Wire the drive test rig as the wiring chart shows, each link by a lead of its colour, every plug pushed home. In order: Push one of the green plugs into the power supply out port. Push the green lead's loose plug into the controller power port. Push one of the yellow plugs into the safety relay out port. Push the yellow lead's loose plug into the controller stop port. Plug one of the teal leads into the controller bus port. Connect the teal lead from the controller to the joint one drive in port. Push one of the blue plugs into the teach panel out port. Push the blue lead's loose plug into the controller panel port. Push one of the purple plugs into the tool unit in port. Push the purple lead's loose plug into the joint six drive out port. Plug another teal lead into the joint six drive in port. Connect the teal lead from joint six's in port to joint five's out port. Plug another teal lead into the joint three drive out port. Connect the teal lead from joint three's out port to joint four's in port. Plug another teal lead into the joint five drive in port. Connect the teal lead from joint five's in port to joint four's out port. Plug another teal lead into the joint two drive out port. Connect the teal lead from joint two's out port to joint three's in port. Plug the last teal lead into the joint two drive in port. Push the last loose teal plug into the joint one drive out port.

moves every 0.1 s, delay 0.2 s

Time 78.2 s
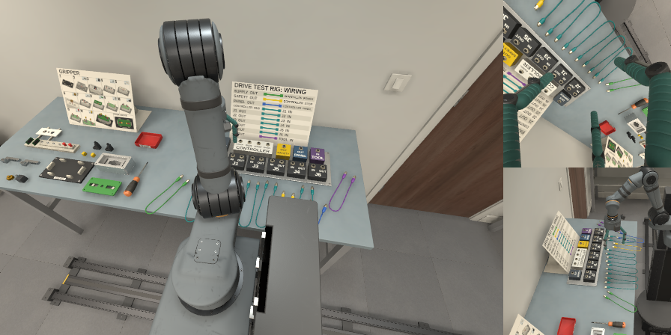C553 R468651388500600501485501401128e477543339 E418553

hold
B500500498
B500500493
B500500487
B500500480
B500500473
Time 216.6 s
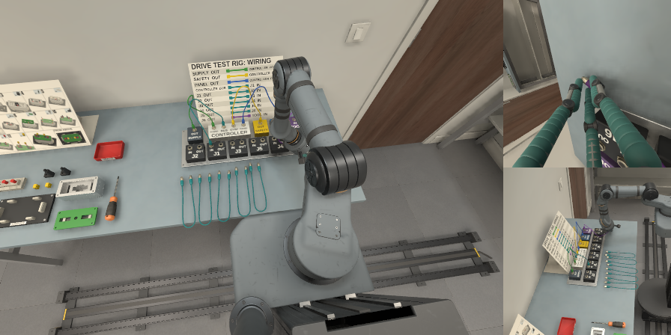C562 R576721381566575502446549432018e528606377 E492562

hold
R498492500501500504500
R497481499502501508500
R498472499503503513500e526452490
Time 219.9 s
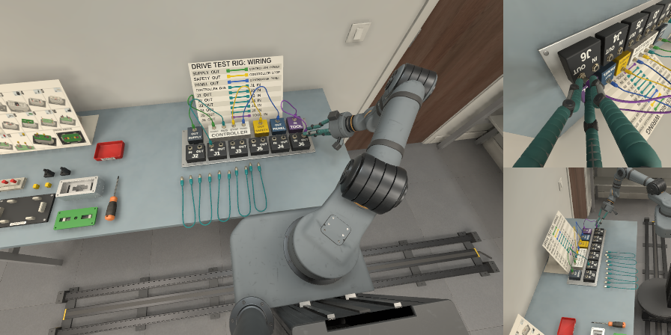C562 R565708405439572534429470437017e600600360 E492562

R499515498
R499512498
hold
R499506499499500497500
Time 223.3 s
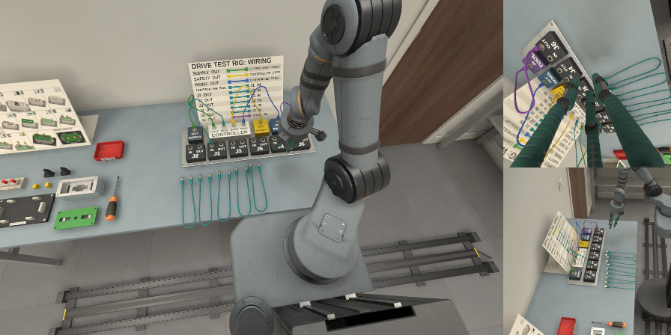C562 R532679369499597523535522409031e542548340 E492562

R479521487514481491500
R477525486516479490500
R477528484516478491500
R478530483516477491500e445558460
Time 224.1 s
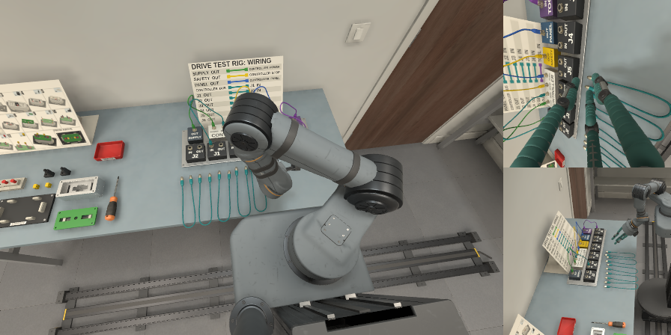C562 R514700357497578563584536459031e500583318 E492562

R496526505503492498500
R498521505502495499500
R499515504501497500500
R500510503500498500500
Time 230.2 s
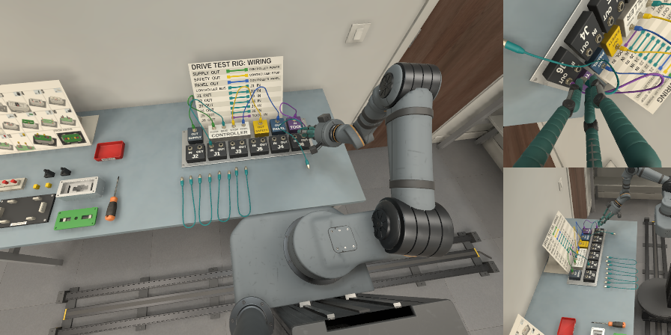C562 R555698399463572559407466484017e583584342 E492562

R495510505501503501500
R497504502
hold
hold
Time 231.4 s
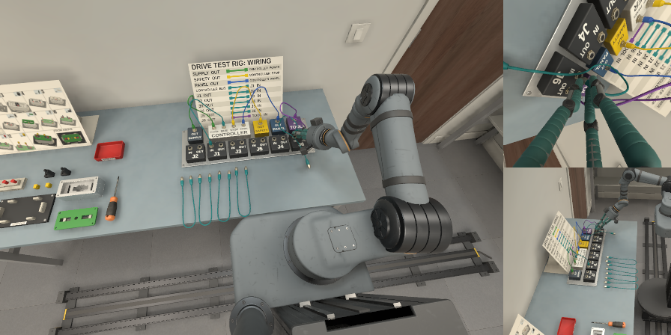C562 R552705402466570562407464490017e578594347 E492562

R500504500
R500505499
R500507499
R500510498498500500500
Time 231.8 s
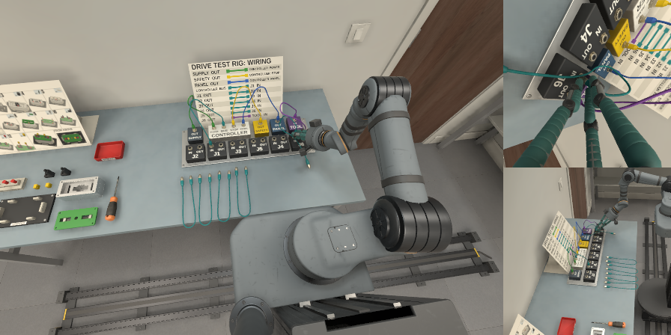C562 R552707403465570563407464489017e578596348 E492562

R500514497
R500516496497500500500
R500514497
R500511497
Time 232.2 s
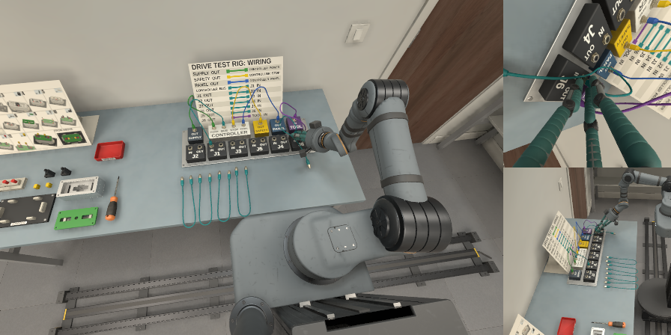C562 R552709403465569563408463489017e578599348 E492562

R500507498e498501499
R500504499497501499500
R500503500
R500503500499500499500
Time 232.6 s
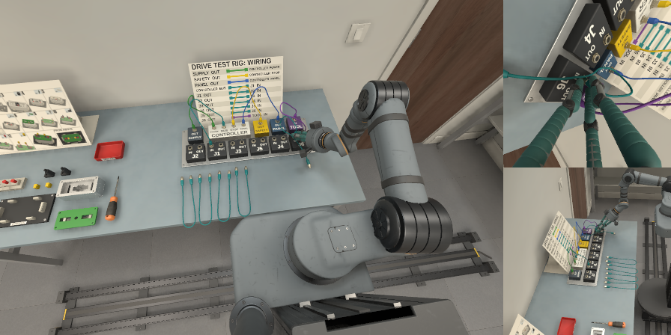C562 R552709403465569563408463489017e579599348 E492562

hold
hold
R500501500
R500500500499500500511
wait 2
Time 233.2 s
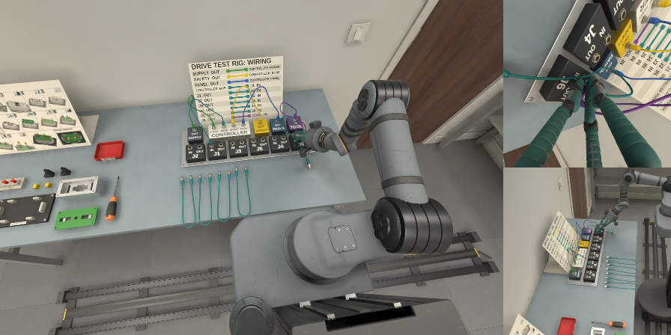C562 R552709403465570562408463489017e578599347 E492562

hold
R500499499500500499500
R503494494498499496500
R507487488496498493500
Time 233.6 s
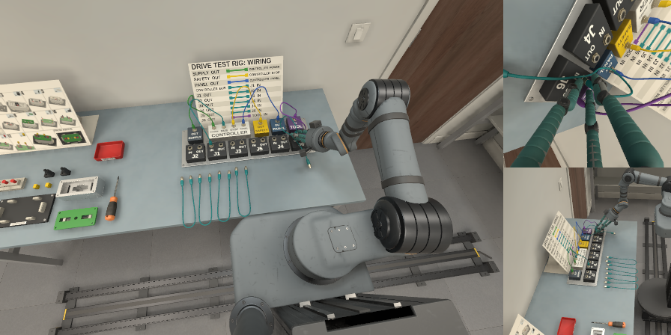C562 R552709403465570562408463490027e578598347 E492562

R509478484492497488500
R510471483488496483503
R509468484484495479503
R509469485481496477500
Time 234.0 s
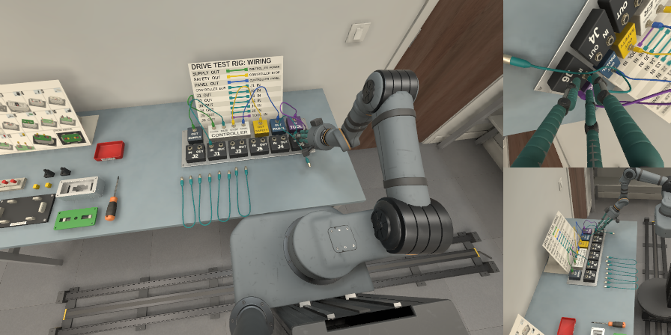C562 R555703398472577556404473489028e576588345 E492562

R508475485477496480500
R508483484474497484500e481483511
R513497488472497489500e491503522
R515508487470497496500e499518539
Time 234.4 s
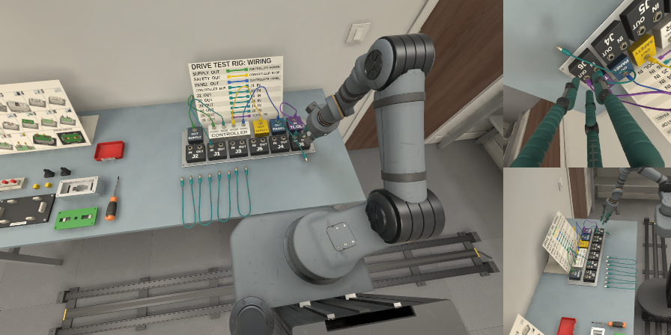C562 R559691392493593536401498487031e566567342 E492562

R512520488470497504500e507534548
R509528491472497509500e514551546
R506531493475496512500
R504530495480496514500
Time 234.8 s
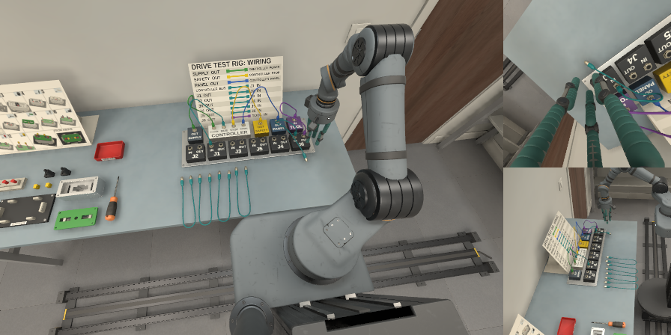C562 R565693385501599488402499480031e566574356 E492562

R502527495485496512500
R500522496490497509500
R499515497494498505500
R500510498497499503500
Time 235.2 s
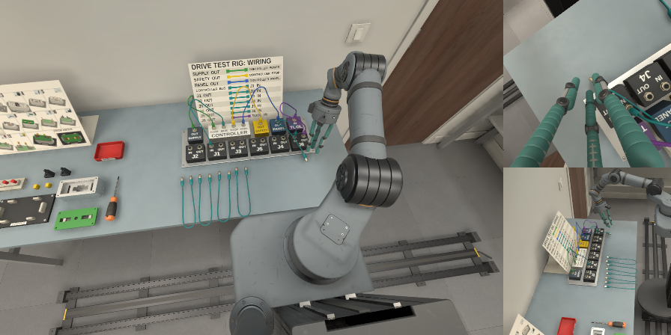C562 R567706382485588456406473479031e572601371 E492562

R500505500
hold
hold
R500500500
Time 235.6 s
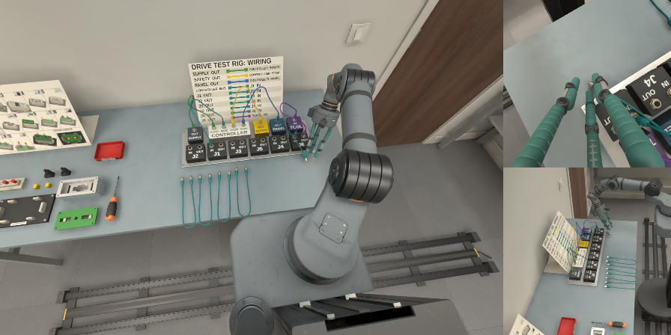C562 R567711381480584450408466479031e573612373 E492562

R500499500
R499493502502501497500
R498487504506503493500
R494483506510505489500
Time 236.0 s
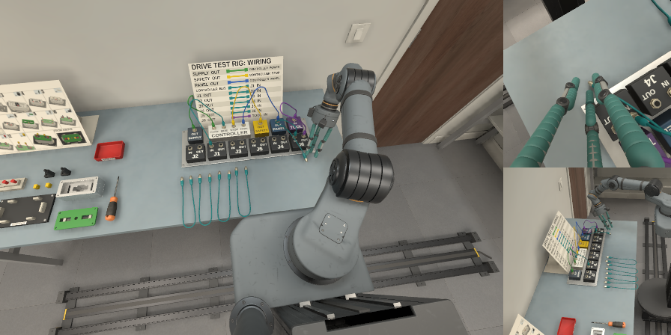C562 R567711381481584450408467479031e573611373 E492562

R490482506512507486500
R487489505514509484500
R488500504514509484500
R491507503512507487500
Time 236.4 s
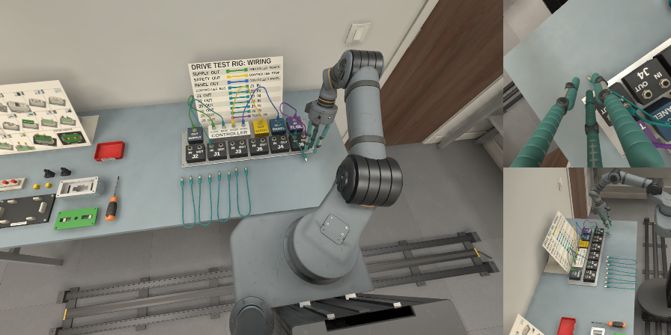C562 R564704384492593463403484482031e568594369 E492562

R494511501509505490500
R497510500506503494500
R499508500503502497500
hold
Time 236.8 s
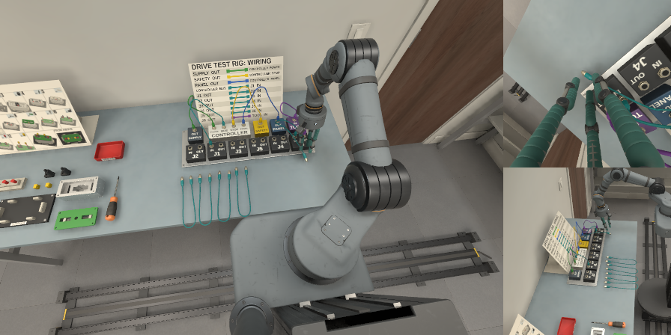C562 R560707385508598481401507492031e559586365 E492562

R500502500
hold
hold
R503508498499500499500
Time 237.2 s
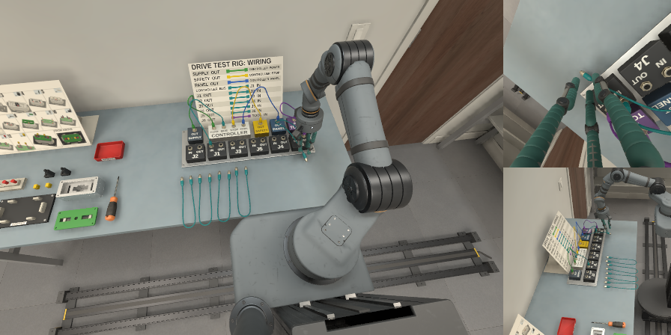C562 R560709385510598484401510494031e557586364 E492562

R506516495498501498500
R507517493497502498500
R505514493498501498500
R504511493499501499500
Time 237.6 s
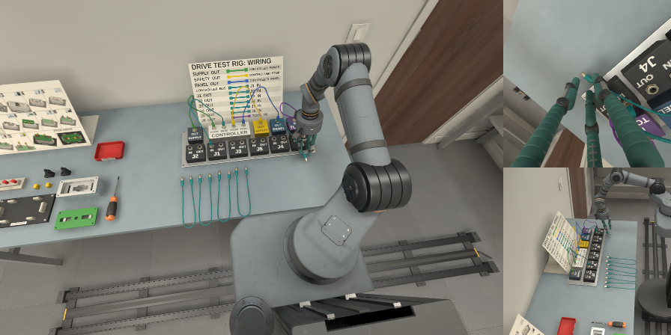C562 R561712384512598482401511495031e557590366 E492562

R502508496
hold
R500501500
R500500500
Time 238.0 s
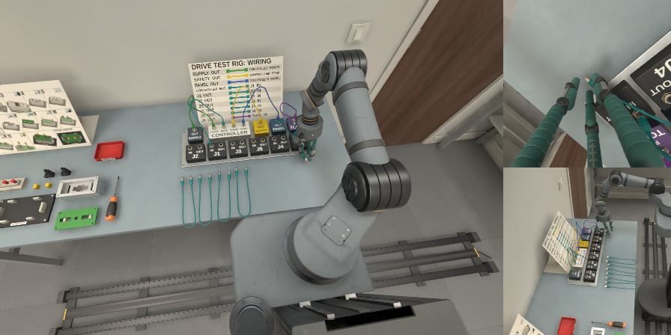C562 R563717381513597480401512497031e557594367 E492562

hold
hold
R499502501500499500500
R499503502501499501469
R498503502
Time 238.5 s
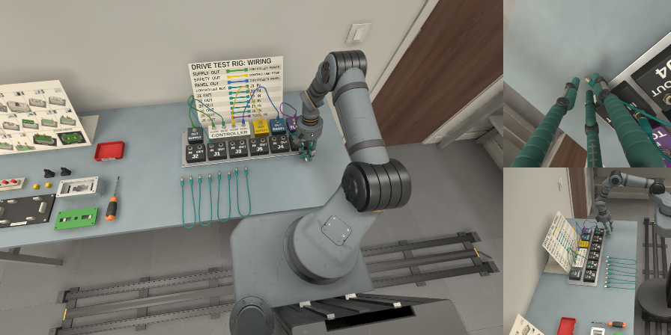C562 R563718381513597480401512496031e557594367 E492562

R498502502
Re500504498
hold
hold
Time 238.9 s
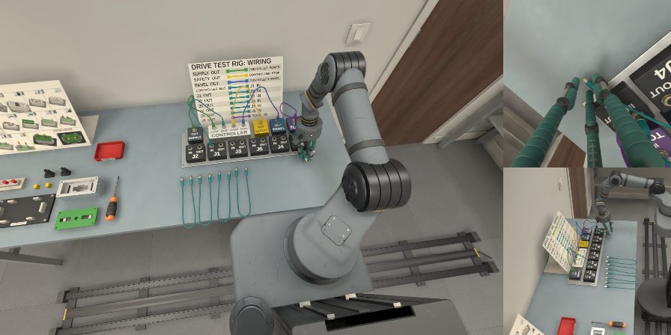C562 R562719382512597481401511496031e557595367 E492562

hold
hold
hold
hold
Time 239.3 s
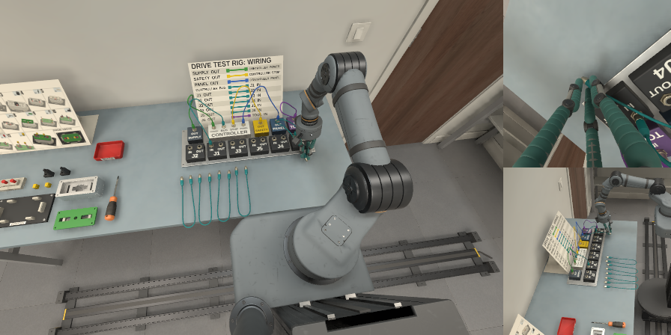C562 R562718382512597481401511496017e557595367 E492562

hold
R496491498502499499500
R491480497505498499500
R480472498508497500500
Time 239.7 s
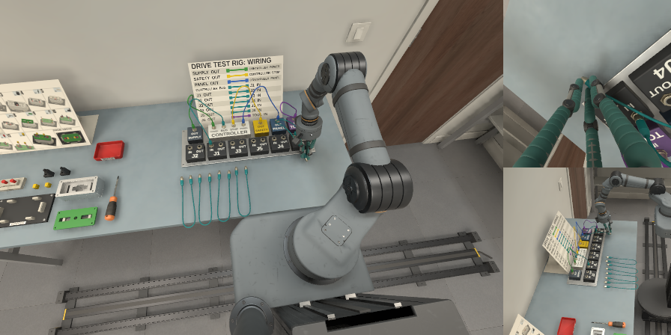C562 R562718382512597481401511496017e557595367 E492562

R469470499511496502500
R458472502515496505500
R450476506518496510500
R448482511520495516500
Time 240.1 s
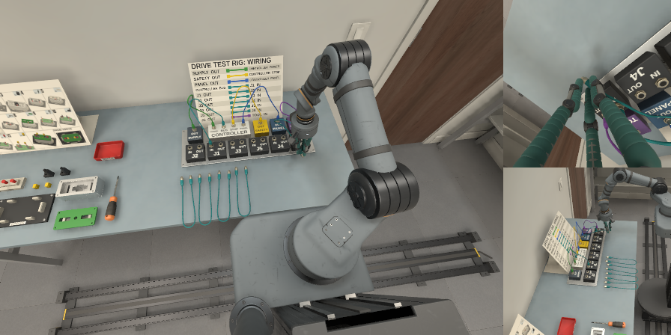C562 R553707381512599494401512493017e552582359 E492562

R451489517521494520500
R456497525521493522500
R461505527520492522500
R467510524516492519500e510529509
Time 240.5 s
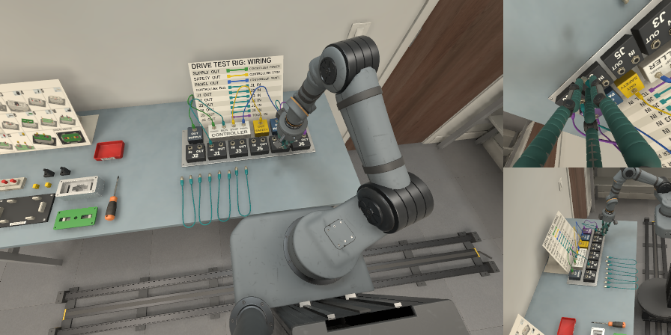C562 R531699386491597524401495486017e548574345 E492562

R477510520512493516500
R488508513508495511500
R495507509505498506500
hold
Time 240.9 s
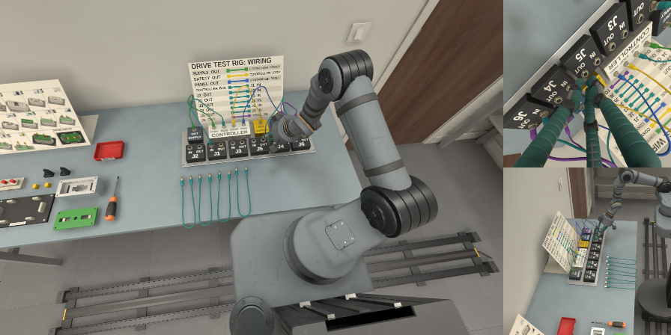C562 R517702396462582543408472471017e551584349 E492562

hold
R500500500500499500500
hold
R500501501500500500500
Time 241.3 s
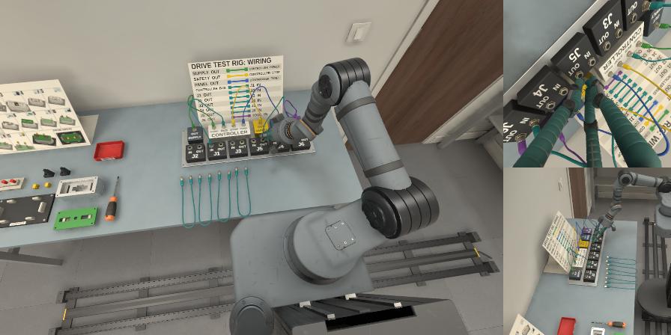C562 R515703398457578546410469469017e552588350 E492562

hold
hold
R501502499502500500500
R501505499503501500500
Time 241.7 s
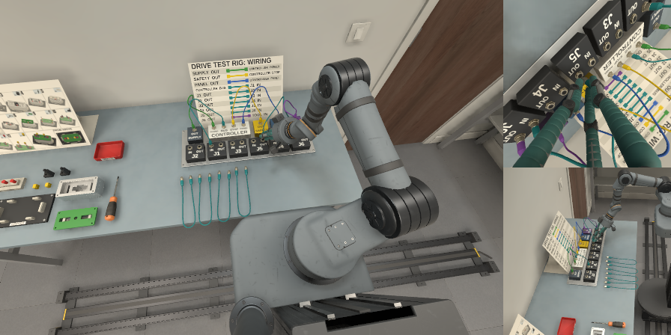C562 R515704398456578545411468468017e552589351 E492562

R500505500
R500504500501500500500
R500504500
R500505500
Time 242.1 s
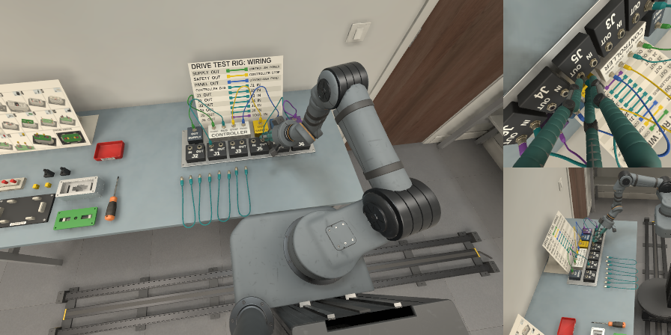C562 R515705398457576548410469468017e552591350 E492562

R500507500
R501509499499500500500
R501513498
R501516497497501499500
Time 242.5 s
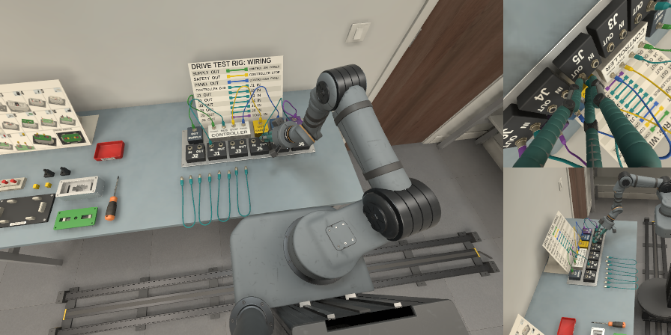C562 R515707398456576549411469467017e552593351 E492562

hold
R502509497497500498500
R501506498498500498500
R501503499
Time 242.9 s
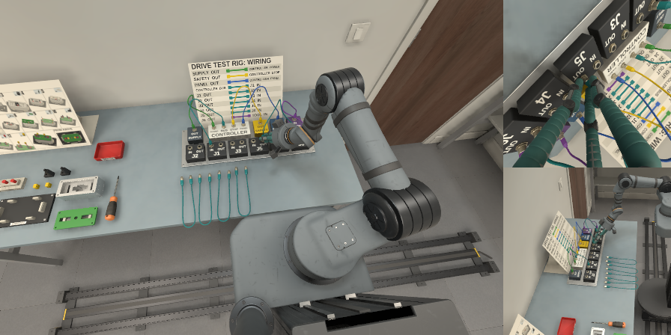C562 R515709399455575549411468467017e552595352 E492562

hold
R501502499499500499500
hold
hold
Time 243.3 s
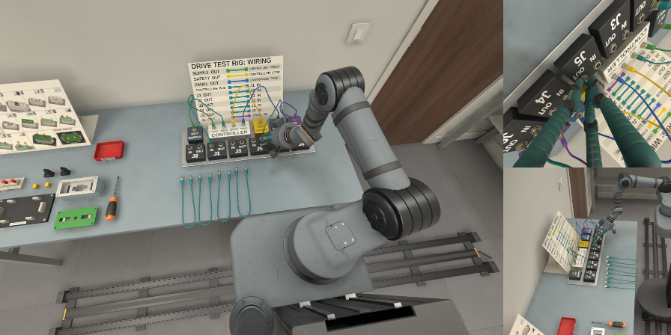C562 R515708398456576548411469468017e552594351 E492562

R501501500
R500500500500500500511
hold
hold
hold
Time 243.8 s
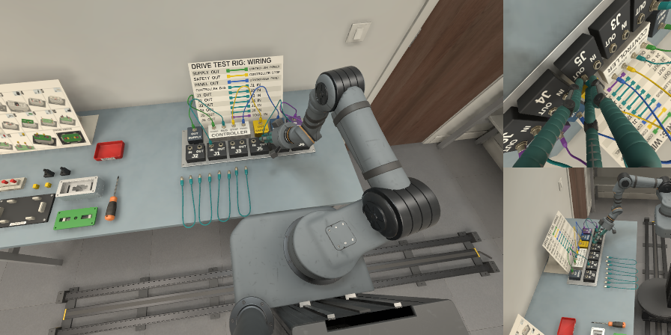C562 R515708398456576548411469468018e552594351 E492562

R501499499500500499500
R504493495500498497500
R507487489501495494500
R507483484503491489500
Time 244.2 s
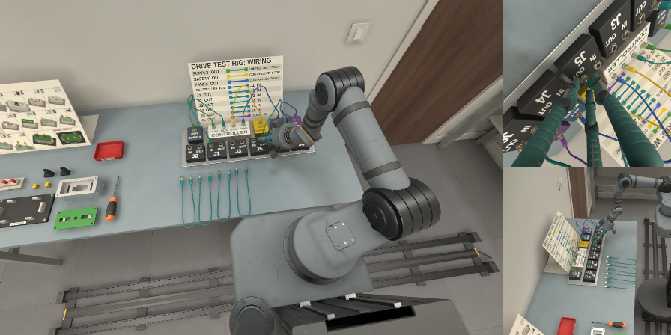C562 R515708398456576548411469467028e552594351 E492562

R505484481505487484503
R500488480506483480500
R494493481506480477500
R491497481507479475500
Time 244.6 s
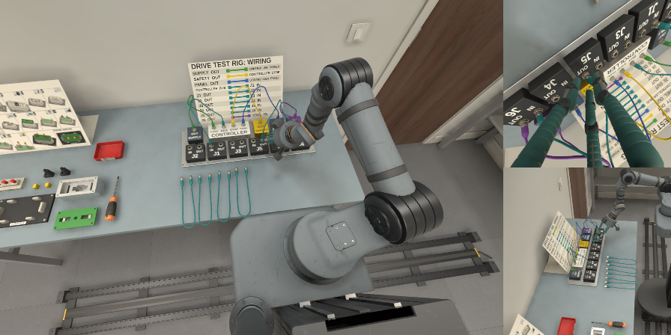C562 R518701392463580547412486455029e550584346 E492562

R489499480507478474500
R488499480506477474500
R487500480505477475500
R485501482505477475500
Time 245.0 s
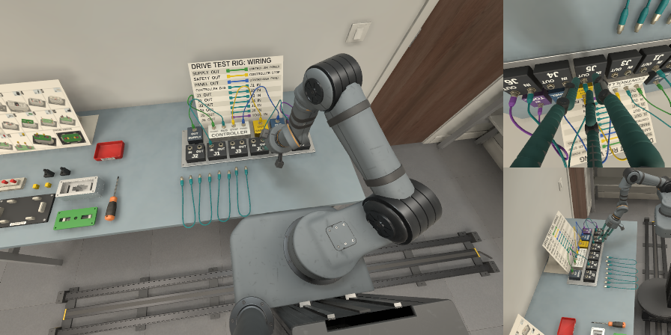C562 R515699383479586547432521430031e538578338 E492562

R483502484506476475500
R480503486506476475500
R478504486506475476500
R477505486505475477500e447512482
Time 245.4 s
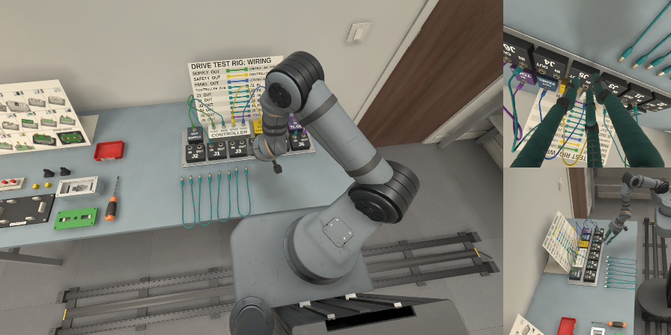C562 R509699376492587548467543416031e518576335 E492562

R477506486505475478500
R477507484506473479500
R477508483506473480500
R478509481506473481500
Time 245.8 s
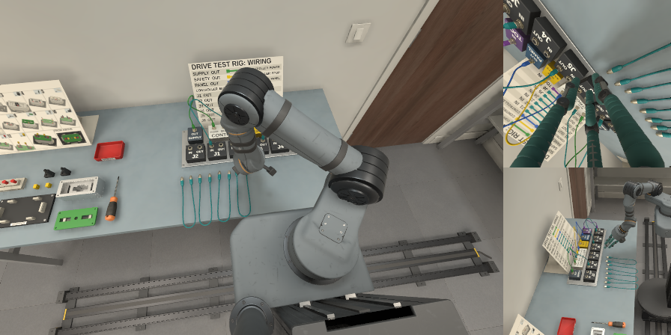C562 R500702370502584554518553417031e495581329 E492562

R480511480507473482500
R482513483507474484500
R485515488506478487500
R490517493505483490500
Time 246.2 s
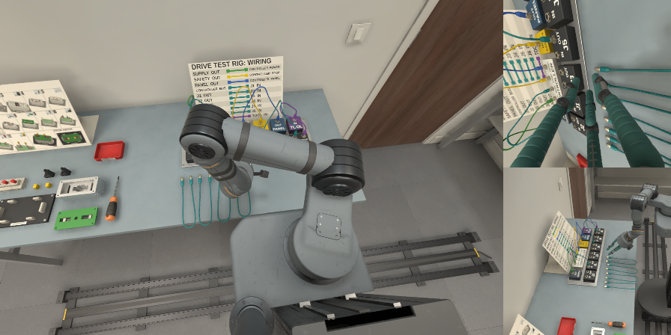C562 R489706360501577564569546444031e476591315 E492562

R494516498503488494500
R497513501501493496500
R499509502501496498500
R500505501e504504501
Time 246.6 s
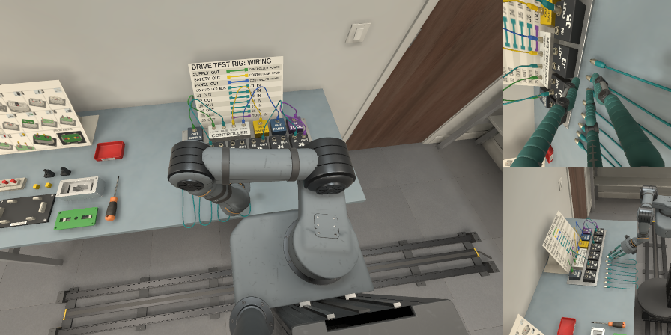C562 R484713357495572570588536469031e469604305 E492562

hold
hold
hold
R498503504
